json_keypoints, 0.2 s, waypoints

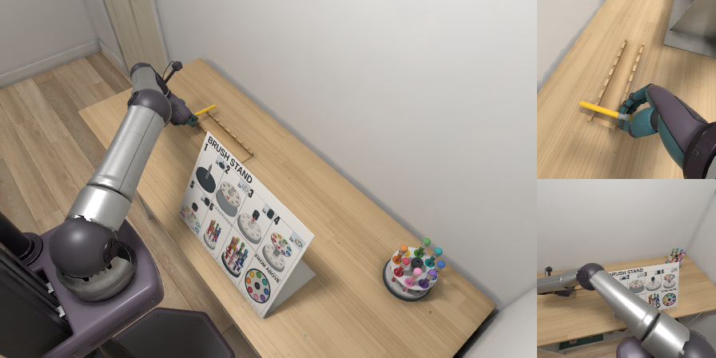R 545 489 898, 47 30 -83, 0 -94 -34, 10, tips 15 35 125, 24 60 125, 6 60 125, -10 40 58, -21 40 53. Base. Camera 114 -480 1836, 39 48 -79, 78 -63 0
{"arm": {"points": [488.9, 453.0, 997.3, 545.5, 503.6, 903.1, 545.4, 475.2, 892.7], "thumb": [15.0, 34.8, 124.8], "index": [23.5, 60.0, 125.3], "middle": [6.0, 60.2, 125.4], "ring": [-10.0, 40.2, 58.0], "little": [-21.2, 39.6, 52.9]}, "base": [0.0, 0.0, 0.000]}

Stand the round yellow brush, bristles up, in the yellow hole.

{"arm": {"points": [511.2, 390.0, 1024.5, 558.7, 438.0, 924.8, 558.6, 419.2, 917.8], "thumb": [17.1, 54.1, 117.2], "index": [22.0, 50.9, 122.1], "middle": [5.6, 50.7, 121.7], "ring": [-9.6, 41.3, 56.7], "little": [-21.1, 40.6, 51.4]}, "base": [0.0, 0.1, 0.000]}
